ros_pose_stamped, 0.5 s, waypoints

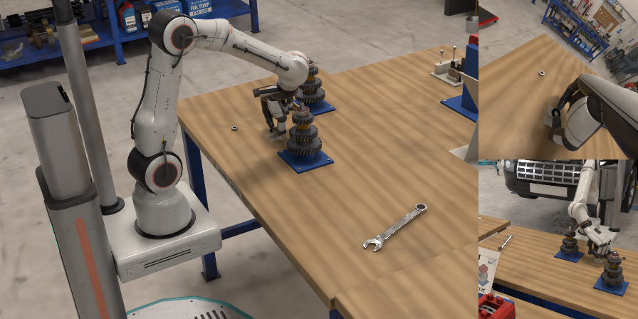R 513 212 22, 0 0 -100, 9 100 0, 9, tips 24 44 155, 25 85 157, 9 63 92, -14 60 82, -31 58 74. Base. Camera -258 -1470 998, 31 81 -50, 91 -40 -10
pose: {position: {x: 0.5126, y: 0.2118, z: 0.0222}, orientation: {x: -0.043, y: -0.999, z: -0.001, w: 0.000}}
gripper: {position: 0.0091}
thumb: {thumb_x: 0.0244, thumb_y: 0.0438, thumb_z: 0.1545}
index: {index_x: 0.0255, index_y: 0.0849, index_z: 0.1568}
middle: {middle_x: 0.0091, middle_y: 0.0635, middle_z: 0.0920}
ring: {ring_x: -0.0145, ring_y: 0.0597, ring_z: 0.0821}
little: {little_x: -0.0307, little_y: 0.0585, little_z: 0.0744}
base: {forward: 0.0000, left: 0.0000, turn_left: 0.000}

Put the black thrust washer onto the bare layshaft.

pose: {position: {x: 0.5238, y: 0.0962, z: 0.1730}, orientation: {x: -0.321, y: -0.947, z: 0.001, w: 0.000}}
gripper: {position: 0.0000}
thumb: {thumb_x: 0.0251, thumb_y: 0.0485, thumb_z: 0.1528}
index: {index_x: 0.0262, index_y: 0.0807, index_z: 0.1547}
middle: {middle_x: 0.0091, middle_y: 0.0636, middle_z: 0.0920}
ring: {ring_x: -0.0148, ring_y: 0.0600, ring_z: 0.0820}
little: {little_x: -0.0302, little_y: 0.0584, little_z: 0.0742}
